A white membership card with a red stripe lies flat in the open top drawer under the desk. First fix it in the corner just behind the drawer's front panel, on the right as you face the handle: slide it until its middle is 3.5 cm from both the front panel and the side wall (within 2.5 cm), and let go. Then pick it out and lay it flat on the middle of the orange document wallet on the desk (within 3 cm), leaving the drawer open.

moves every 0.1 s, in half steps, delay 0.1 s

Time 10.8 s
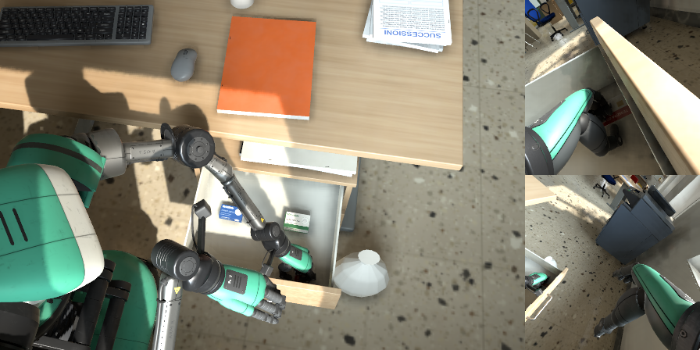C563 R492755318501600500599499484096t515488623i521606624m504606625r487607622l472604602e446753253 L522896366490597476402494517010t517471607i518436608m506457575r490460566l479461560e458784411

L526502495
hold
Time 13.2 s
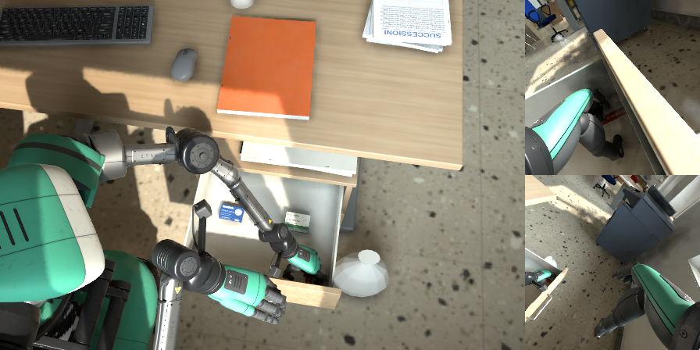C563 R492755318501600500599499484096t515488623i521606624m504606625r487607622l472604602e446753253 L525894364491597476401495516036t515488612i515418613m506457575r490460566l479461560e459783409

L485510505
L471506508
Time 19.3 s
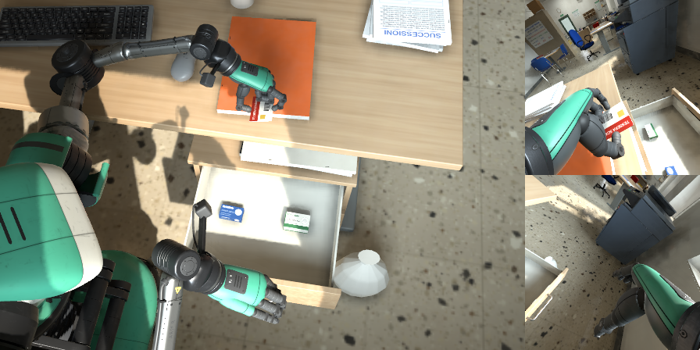C563 R492755318501600500599499484096t515488623i521606624m504606625r487607622l472604602e446752253 L499780441511596474401513505031t516484608i516421608m506456564r490458558l478459552e390765459

L500486610501498508500e529490503
L502494609501496508500e533480504
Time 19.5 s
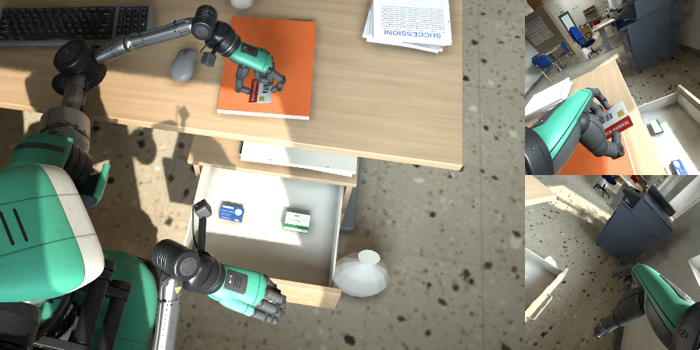C563 R492755318500600500599499484096t515488623i521606624m504606625r487607622l472604602e446753253 L499778453509596474401511505031t516484608i516421608m506456564r490458558l478459552e393764459

R498500500 L502506609502496510500e535478502
L506520607500496510500e541478500
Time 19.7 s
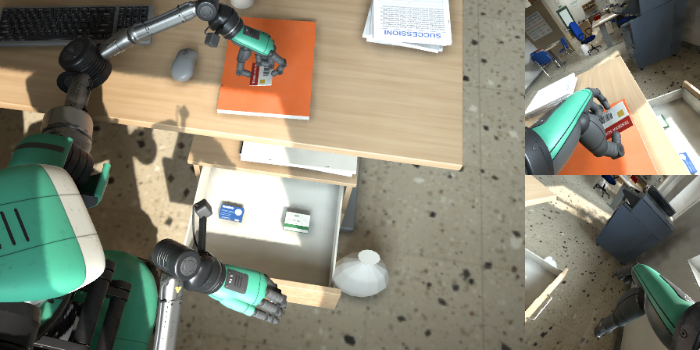C563 R492755318501600500599499484096t515488623i521606624m504606625r487607622l472604602e446752253 L499778464506596474400507503031t516484608i516421608m506456564r490458558l478459552e397762460

L509532600500498508500
L508548586501498508500
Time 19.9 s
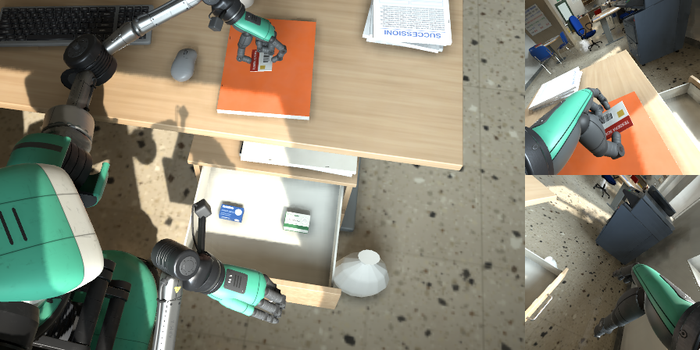C563 R492755318501600500599499484096t515488623i521606624m504606625r487607622l472604602e446753253 L499780475503596474400504502031t516484608i516421608m506456564r490458558l478459552e401760460

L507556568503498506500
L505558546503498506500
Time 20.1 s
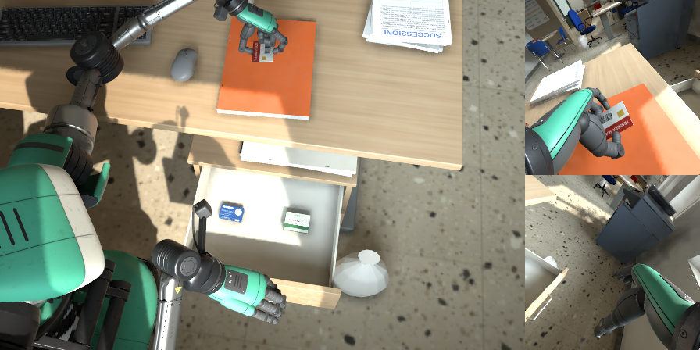C563 R492755318501600500599499484096t515488623i521606624m504606625r487607622l472604602e446753253 L500786484501597474400501502031t516484608i516421608m506456564r490458558l478459552e405758459

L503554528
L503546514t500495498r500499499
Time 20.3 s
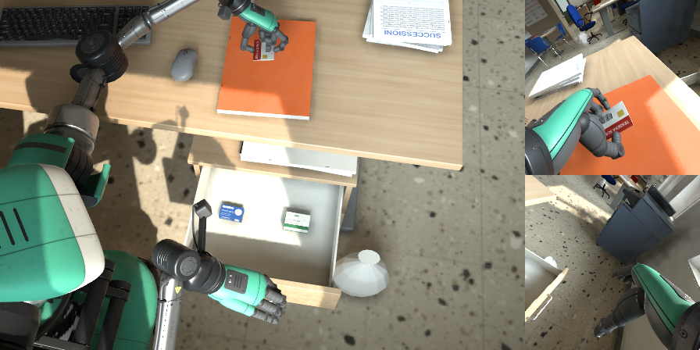C563 R492755318501600500599499484096t515488623i521606624m504606625r487607622l472604602e446753253 L500792488499597475400499502026t516481607i517425607m506456564r490458558l478459552e407757459

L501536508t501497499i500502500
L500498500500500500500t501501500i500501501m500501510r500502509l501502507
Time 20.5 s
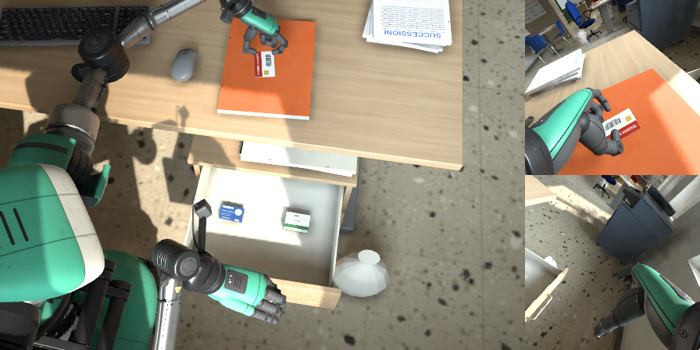C563 R492755318501600500599499484096t515488623i521606624m504606625r487607622l472604602e446753253 L500796489499597475400499502023t516479606i517427606m506456564r490458557l478459552e407757459

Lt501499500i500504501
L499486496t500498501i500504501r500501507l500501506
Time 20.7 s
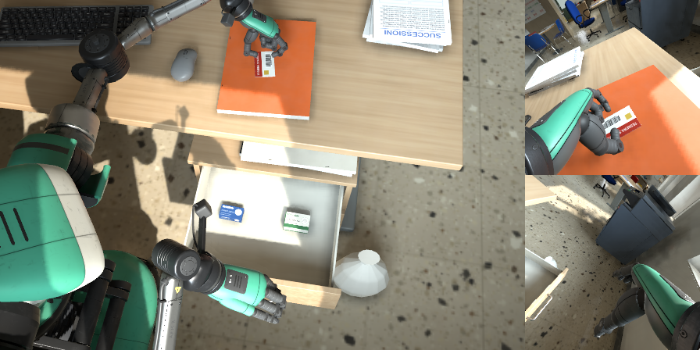C563 R492755318501600500599499484096t515488623i521606624m504606625r487607622l472604602e446753253 L501795489499597475400499502021t517479606i517428607m506457570r490460562l479461556e408757459

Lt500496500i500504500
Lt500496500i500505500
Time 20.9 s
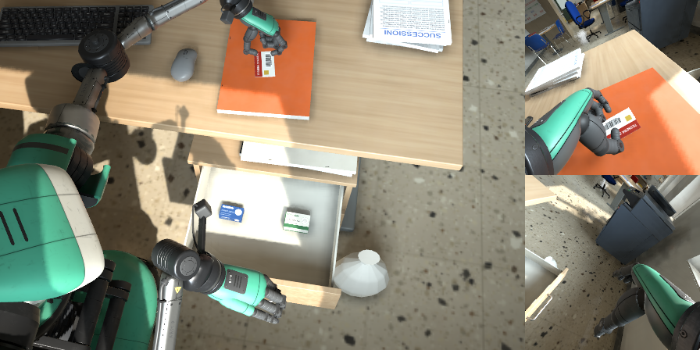C563 R492755318501600500599499484096t515488623i521606624m504606625r487607622l472604602e446753253 L500795489498597475400499502018t517477606i517431608m506457574r490460566l479461559e407757459

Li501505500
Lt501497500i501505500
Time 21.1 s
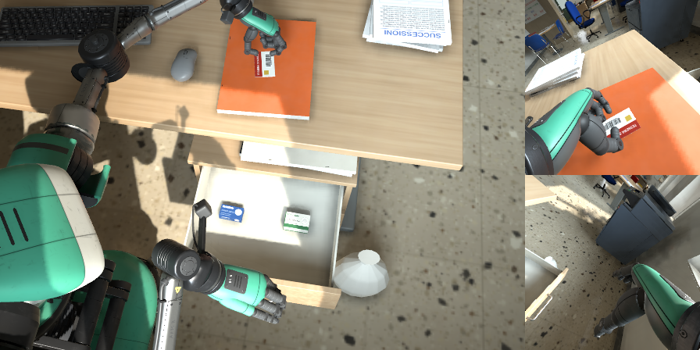C563 R492755318501600500599499484096t515488623i521606624m504606625r487607622l472604602e446753253 L500795489498597475400499502016t517475606i517433608m506457574r490460566l478461560e407757459

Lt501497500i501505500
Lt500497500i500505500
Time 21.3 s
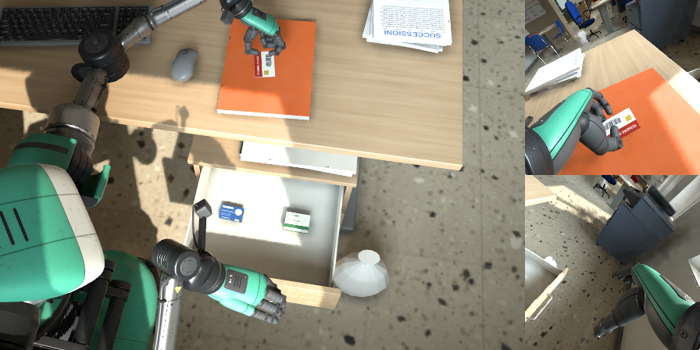C563 R492755318501600500599499484096t515488623i521606624m504606625r487607622l472604602e446753253 L500795489498597475400499502012t517473606i518436608m506457574r490460566l478461560e407757459

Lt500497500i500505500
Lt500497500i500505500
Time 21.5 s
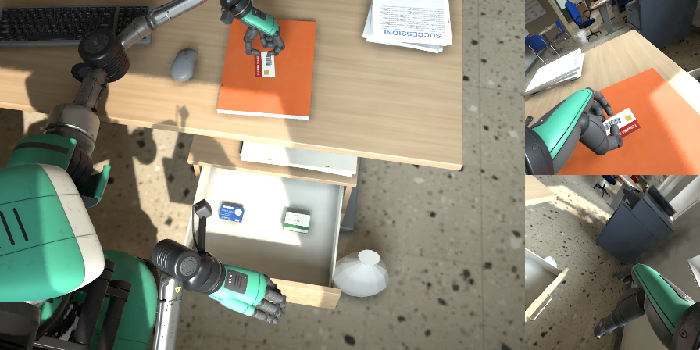C563 R492755318501600500599499484096t515488623i521606624m504606625r487607622l472604602e446753253 L500795489499597475400499502007t517471606i518440608m506457574r490460566l478461560e407757459

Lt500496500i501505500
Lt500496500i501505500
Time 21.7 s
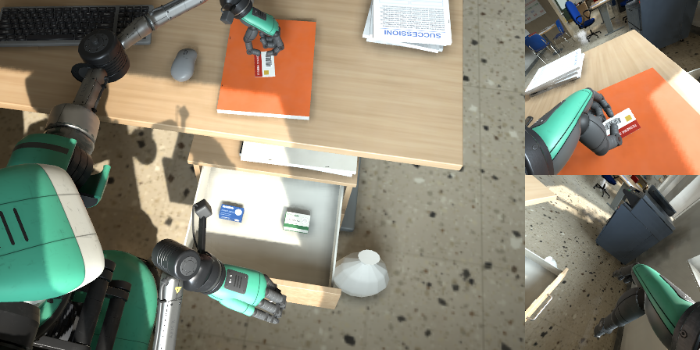C563 R492755318501600500599499484096t515488623i521606624m504606625r487607622l472604602e446753253 L500795489499597475400499502004t517468606i518443608m506457574r490460566l478461560e407757459

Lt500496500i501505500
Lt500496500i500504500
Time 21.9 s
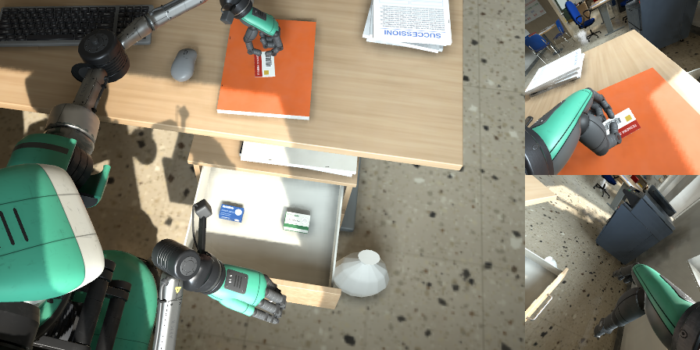C563 R492755318501600500599499484096t515488623i521606624m504606625r487607622l472604602e446753253 L500795489499597475400499502000t517466607i519446608m506457574r490460566l478461560e407757459

L498500500t500502500i499492500
L498504498500496500500t500508500i498485500
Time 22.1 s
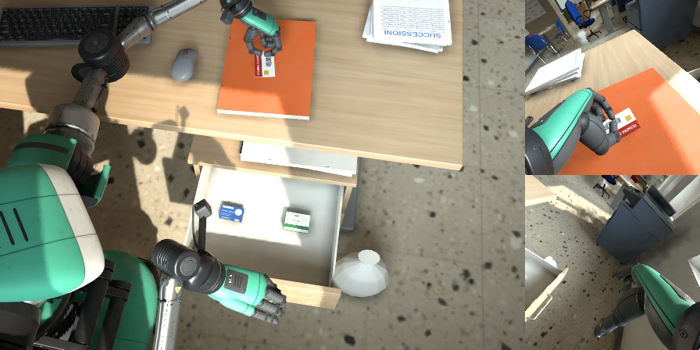C563 R492755318501600500599499484096t515488623i521606624m504606625r487607622l472604602e446753253 L500795489499597475400499502000t518464607i519448608m506457574r490460566l478461560e407757459

L495508495500492500500t499514500i498482500
L495508493500492500500t499516501i498483499
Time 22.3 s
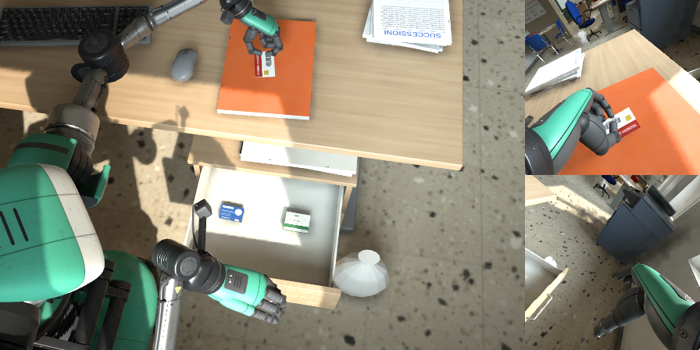C563 R492755318501600500599499484096t515488623i521606624m504606625r487607622l472604602e446753253 L500796489499597475400499500008t517469606i518437608m506457574r490460566l478461560e406758459

L495508495502494500500t497513505i497484505
L497510496502494500500t498511505
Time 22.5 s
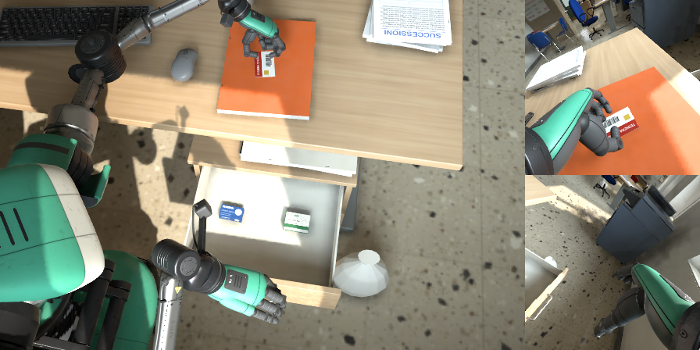C563 R492755318501600500599499484096t515488623i521606624m504606625r487607622l472604602e446753253 L500797488500597475400499497024t517480607i517426608m506457574r490460566l478461560e404758459

L498512498
L500512498
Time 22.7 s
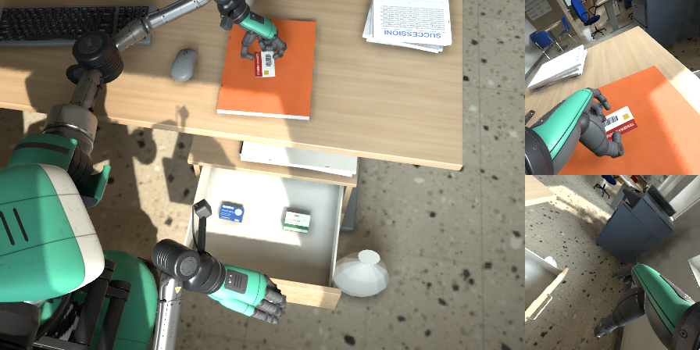C563 R492755318501600500599499484096t515488623i521606624m504606625r487607622l472604602e446753253 L500798487500597475400499495034t515486611i515418613m506457574r490460566l478461560e403759460

L498512500
L500510500
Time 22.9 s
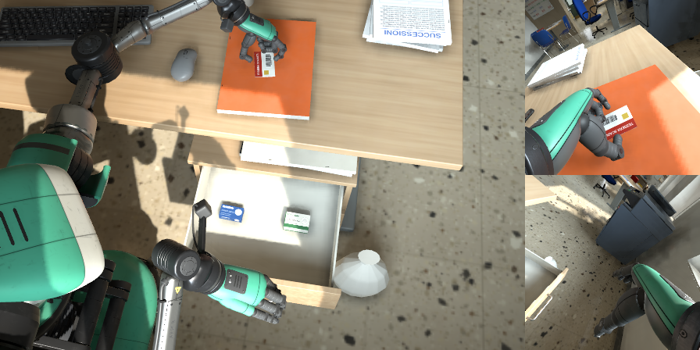C563 R492755318501600500599499484096t515488623i521606624m504606625r487607622l472604602e446753253 L500799488500597476400499495036t515488612i515418613m506457574r490460566l478461560e403759460

L500510500
L500510500
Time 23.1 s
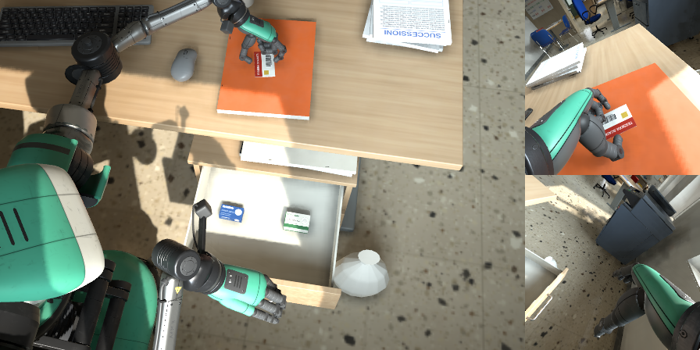C563 R492755318501600500599499484096t515488623i521606624m504606625r487607622l472604602e446753253 L499800488500597475400499495036t515488612i515418613m506457574r490460566l478461560e403759460

L498512500
L498512500
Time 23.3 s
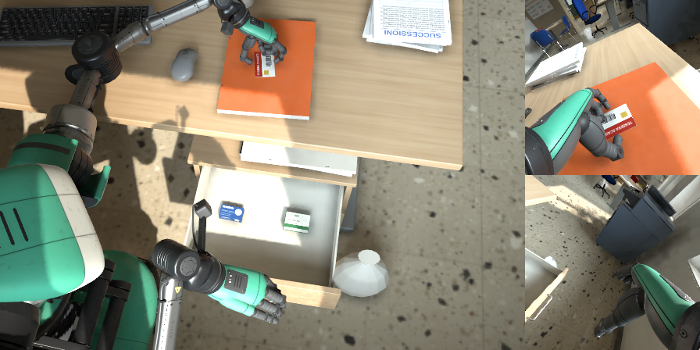C563 R492755318501600500599499484096t515488623i521606624m504606625r487607622l472604602e446753253 L500802488500597475400499495036t515488612i515418613m506457574r490460566l478461560e402759460

L500510500
L500510500
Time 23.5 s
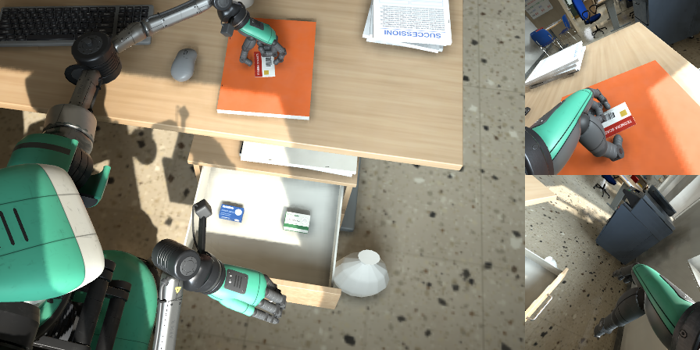C563 R492755318501600500599499484096t515488623i521606624m504606625r487607622l472604602e446753253 L499803488500597475400499495036t515488612i515418613m506457574r490460566l478461560e402759460

L500512500
L500500500
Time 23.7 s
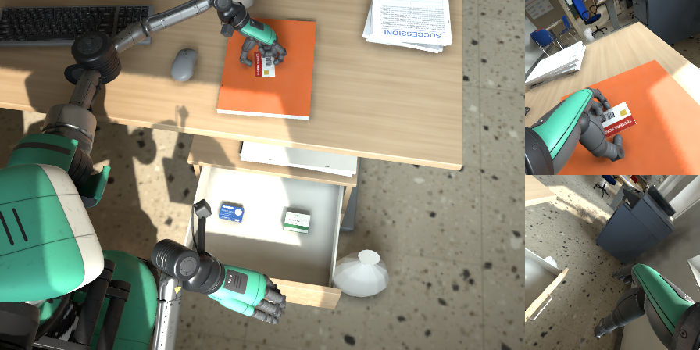C563 R492755318501600500599499484096t515488623i521606624m504606625r487607622l472604602e446753253 L499803488501597475400499495036t515488611i515418613m506457574r490460566l478461560e402759460

Li501500500
hold
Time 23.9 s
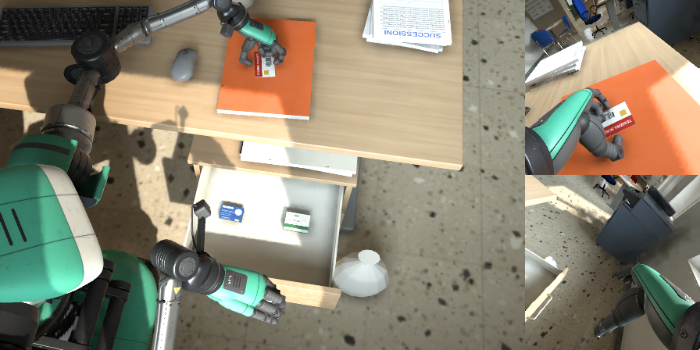C563 R492755318501600500599499484096t515488623i521606624m504606625r487607622l472604602e446753253 L499803488500597476400499495036t515488612i515418613m506457574r490460566l478461560e402759460

hold
hold
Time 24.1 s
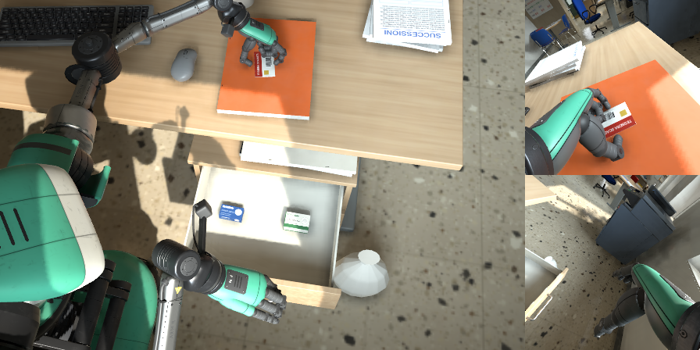C563 R492755318501600500599499484096t515488623i521606624m504606625r487607622l472604602e446753253 L499803487500597476400499495036t515488612i516418613m506457574r490460566l478461560e402759460

L500500500
L500502500i499500500
L500506500
L500508500
hold
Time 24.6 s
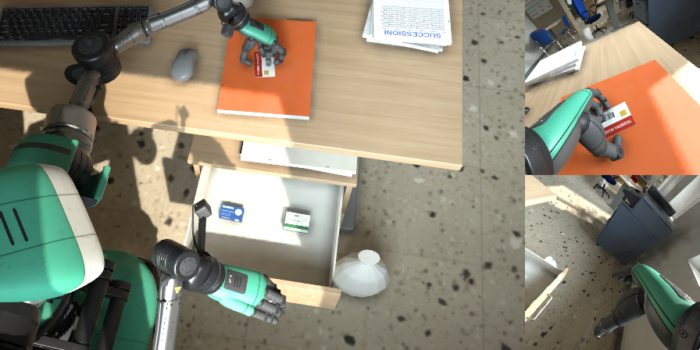C563 R492755318501600500599499484096t515488623i521606624m504606625r487607622l472604602e446753253 L499803487500597475400499495036t515488611i515418613m506457574r490460566l478461560e402759460

hold
Lt501495496i501505495
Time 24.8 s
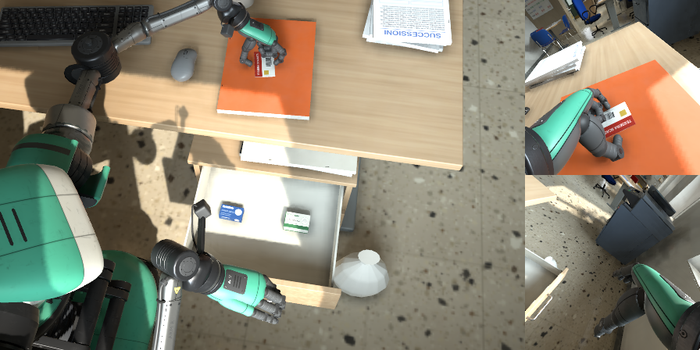C563 R492755318501600500599499484096t515488623i521606624m504606625r487607622l472604602e446753253 L499803487500597475400499495036t515488611i515418613m506457574r490460566l478461560e403759460

Lt501495495
L500506500i501504496
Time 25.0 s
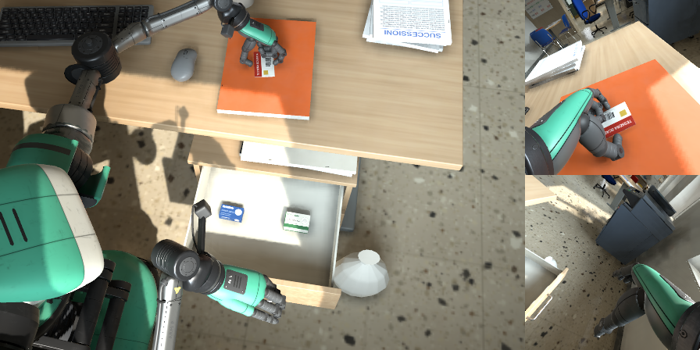C563 R492755318501600500599499484096t515488623i521606624m504606625r487607622l472604602e446753253 L499804488500597476400499495030t516484608i516422609m506457574r490460566l478461560e403759460

L500502500t500499499i500499500
Li500503500m500500499r500500499l500500499
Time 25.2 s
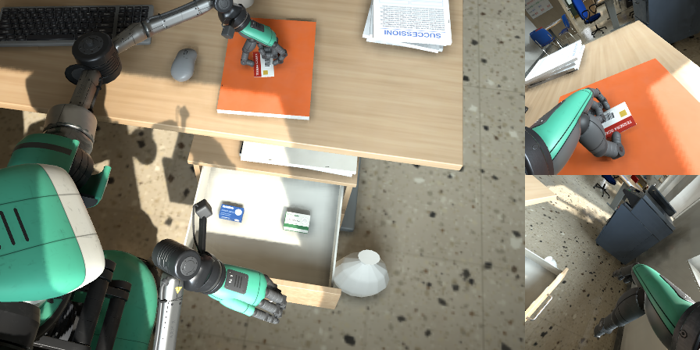C563 R492755318501600500599499484096t515488623i521606624m504606625r487607622l472604602e446753253 L500804488500597475400499495030t516484607i516421608m506457574r490460566l478461560e402759460

L500502500t500497500i501505499m500500497r500500497l501500497
hold
Lm500500497r500500497l501499497
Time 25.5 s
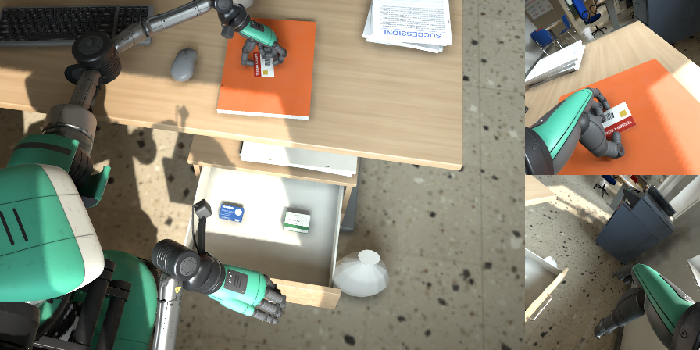C563 R492755318501600500599499484096t515488623i521606624m504606625r487607622l472604602e446753253 L500804488501597475400499495030t516484607i516421608m506457572r490460564l479461558e402759460

Lm500500497r500500497
L498500500m500500497l500500498
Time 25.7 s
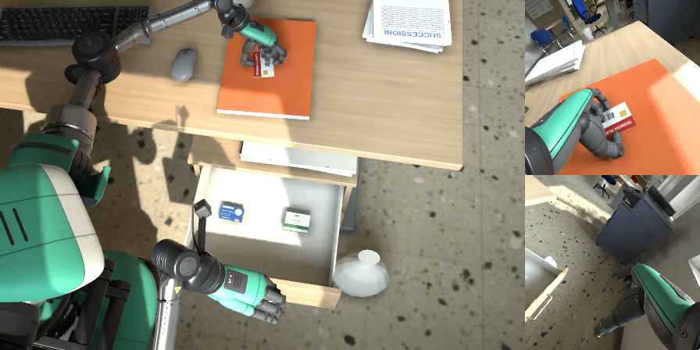C563 R492755318501600500599499484096t515488623i521606624m504606625r487607622l472604602e446753253 L500804488500597475400499495030t516484607i516421608m506456570r490460563l479460556e402759460

L498496500m500500497r500500497l500500498
L500490500
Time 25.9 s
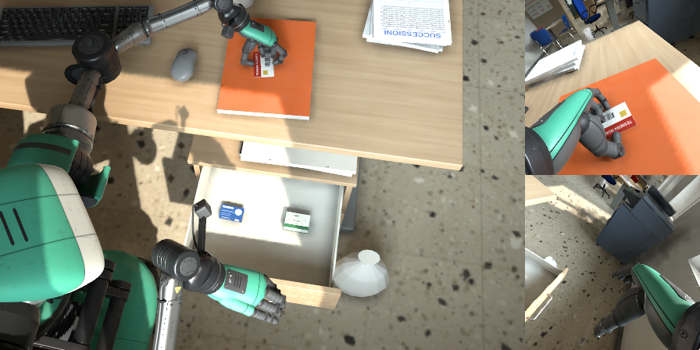C563 R492755318501600500599499484096t515488623i521606624m504606625r487607622l472604602e446753253 L499804488500597475400499495030t516484607i516422608m506456568r490460561l479460555e402759460

L506482501i500504499m500500497r500499498l500499498
L511480502
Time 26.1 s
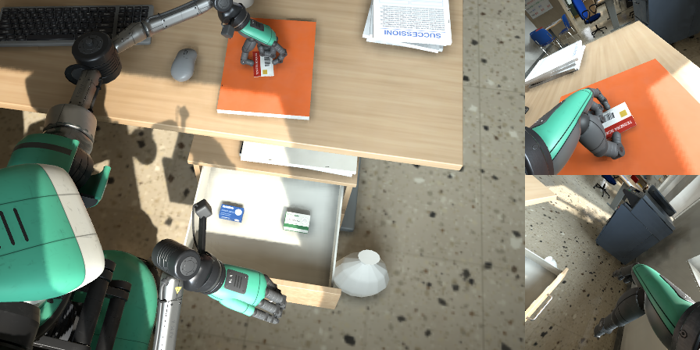C563 R492755318501600500599499484096t515488623i521606624m504606625r487607622l472604602e446753253 L500803488500597475400499495030t516484608i516422608m506456567r490460560l479460554e402759460

L514484501
L516492501m500499499r500499499
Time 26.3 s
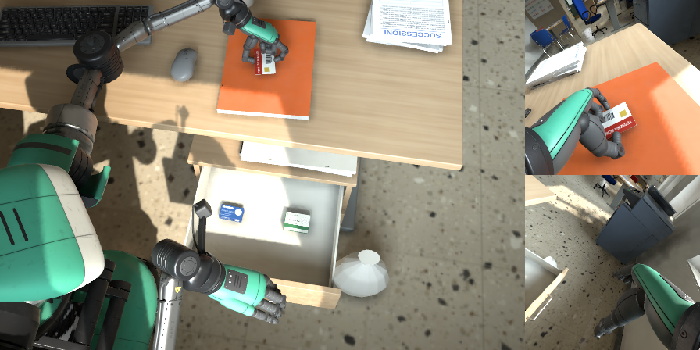C563 R492755318501600500599499484096t515488623i521606624m504606625r487607622l472604602e446753253 L501801488500597475400499495030t516484608i516422608m506456565r490459559l478459553e405758459

L513502502
L507506503
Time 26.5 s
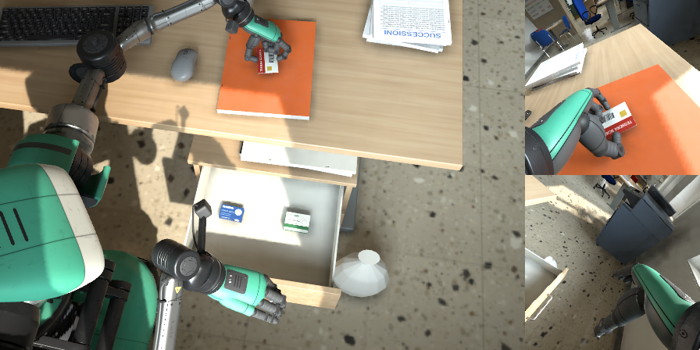C563 R492755318501600500599499484096t515488623i521606624m504606625r487607622l472604602e446753253 L503801488500597475400499495031t516484608i516422608m506456564r490458558l478459553e407757459

L502504502
hold
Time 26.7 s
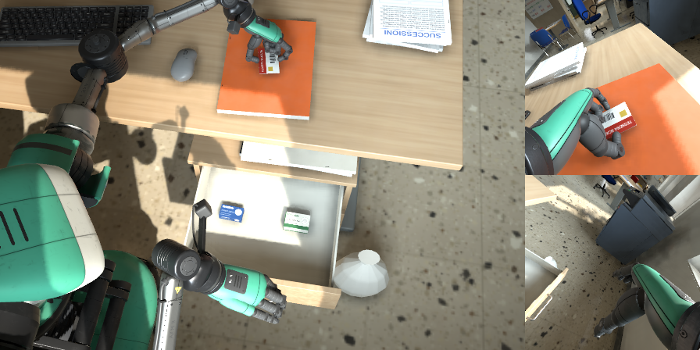C563 R492755318501600500599499484096t515488623i521606624m504606625r487607622l472604602e446753253 L503801488500597475400499495031t516484608i516422608m506456564r490458558l478459553e407757459

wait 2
L500502500
L500508500
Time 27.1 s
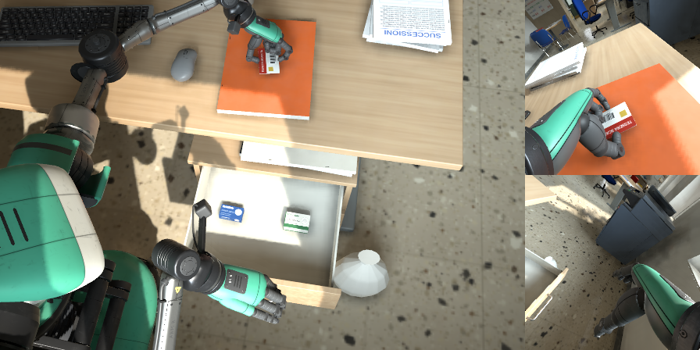C563 R492755318501600500599499484096t515488623i521606624m504606625r487607622l472604602e446753253 L503801488500597476400499495031t516484608i516422608m506456564r490458558l478459553e407757459

L500510500
L500512500
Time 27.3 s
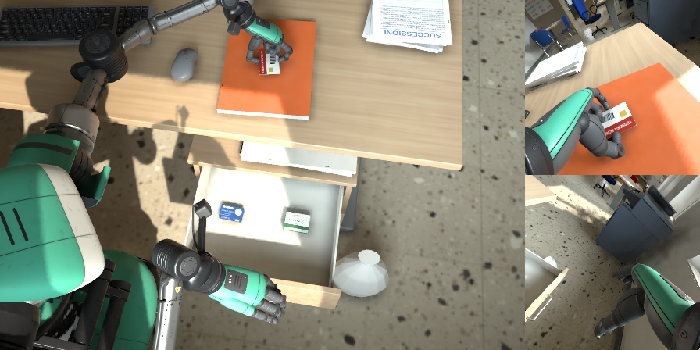C563 R492755318501600500599499484096t515488623i521606624m504606625r487607622l472604602e446753253 L503803488500597476400499495031t516484608i516422608m506456564r490458558l478459553e407757459

L500512500
L498512500
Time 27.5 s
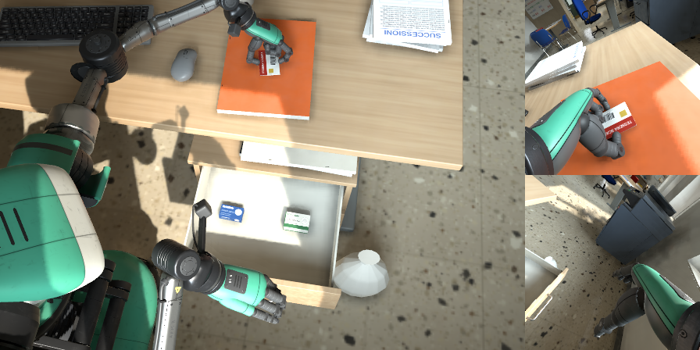C563 R492755318501600500599499484096t515488623i521606624m504606625r487607622l472604602e446753253 L503804488500597476400499495031t516484608i516422608m506456564r490458558l478459553e407757459

L500498500
L500498500
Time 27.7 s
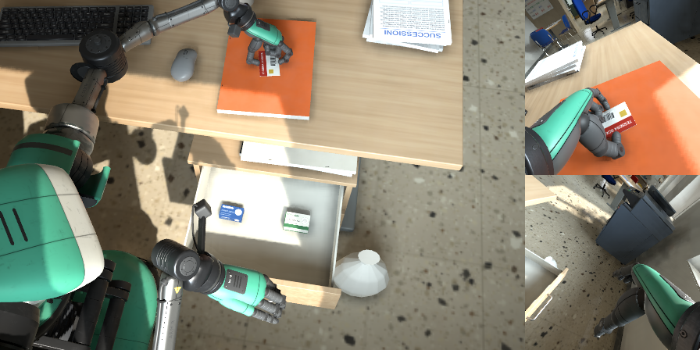C563 R492755318501600500599499484096t515488623i521606624m504606625r487607622l472604602e446753253 L503804488500597476400499495031t516484607i516422608m506456564r490458558l478459553e407757459

hold
hold
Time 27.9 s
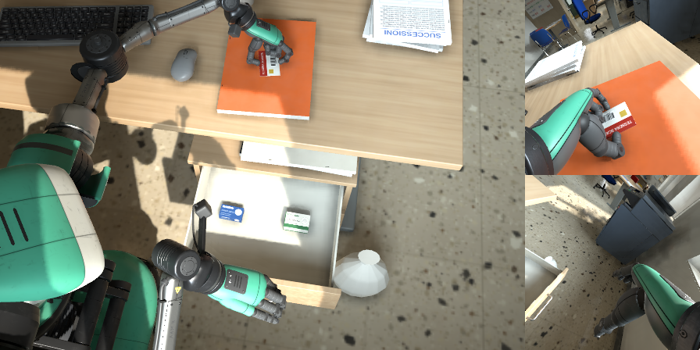C563 R492755318500600500599499484096t515488623i521606624m504606625r487607622l472604602e446753253 L504804488500597476400499495031t516484608i516422608m506455564r490458558l478459553e407757459

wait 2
L498496500t499497499r500499499
L498490500t499499500i500502500
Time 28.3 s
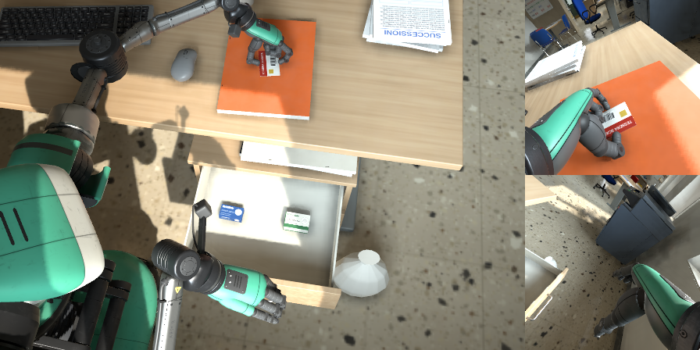C563 R492755318501600500599499484096t515488623i521606624m504606625r487607622l472604602e446753253 L503804488500597476400499495031t516484608i516422608m506455564r490458558l478459553e407757459

L498482500t500500501i500500501r500501500
L498474498t500502502i499499502r500501501
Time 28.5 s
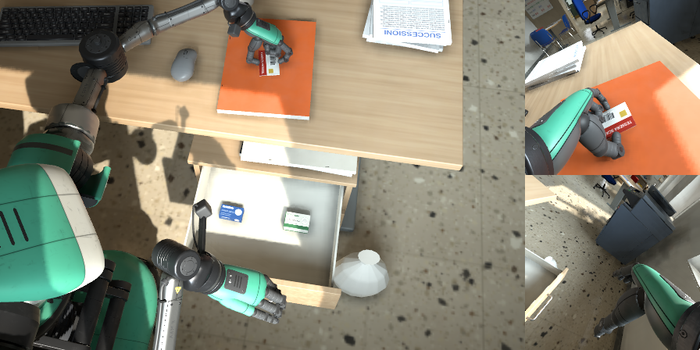C563 R492755318501600500599499484096t515488623i521606624m504606625r487607622l472604602e446753253 L503803488500597476400499495031t516484608i516422608m506455564r490458558l478459553e407757459

L497462496t500502502i499498503
L495450495t500504505i500496505m500501503r500500502l500500502
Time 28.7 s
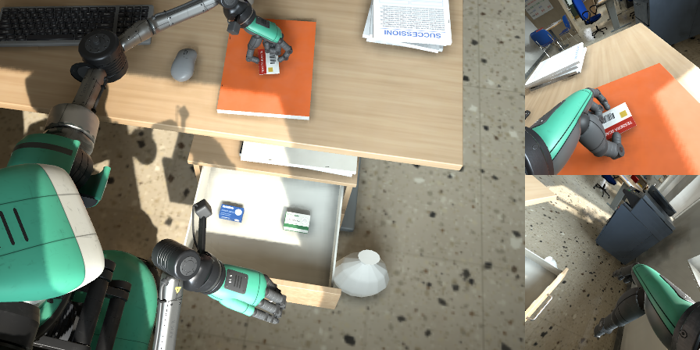C563 R492755318501600500599499484096t515488623i521606624m504606625r487607622l472604602e446753253 L503800488500597476400499495032t516485609i515421610m506455564r490459558l478459553e407757459

L488436490i500497504m500500506r500501504l500501504
L481428485t499502502m500500506r500501504
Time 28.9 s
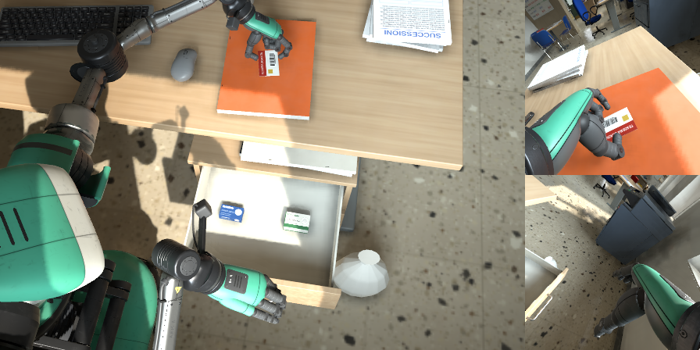C563 R492755318501600500599499484096t515488623i521606624m504606625r487607622l472604602e446753253 L503796488501597476400499495035t516487611i515419612m506456565r490459559l478459553e406757459

L471426475m500500506r500501504l500500503
L463430468r500500503l500500502
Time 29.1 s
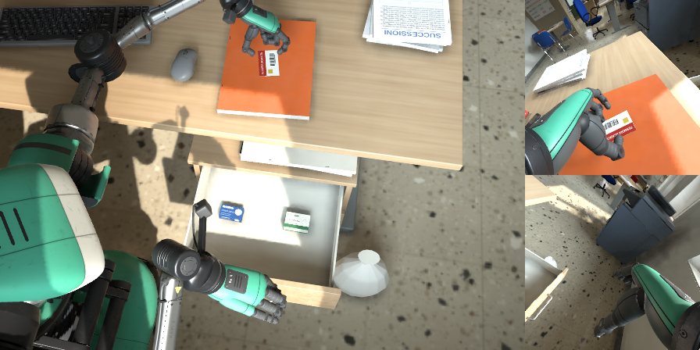C563 R492755318501600500599499484096t515488623i521606624m504606625r487607622l472604602e446753253 L501787486501597476400500495037t515489613i515417614m506456570r490460562l478460556e403757460

L461442465m500500503
L463456466r500500502
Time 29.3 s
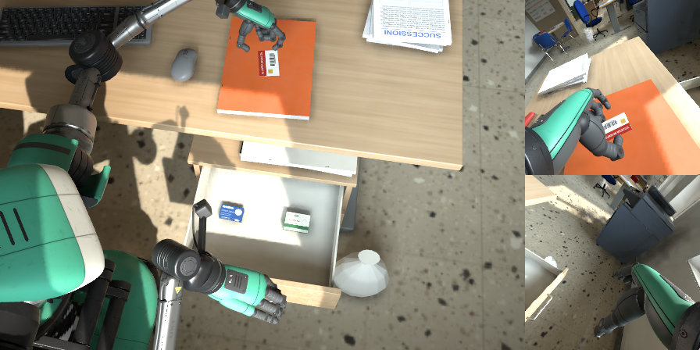C563 R492755318501600500599499484096t515488623i521606624m504606625r487607622l472604602e446753253 L497780482501597476400500495037t515489613i515417614m506456573r490460564l478460558e399758460

L468472471m500500501l501500501e477514498
L475482476e484514499
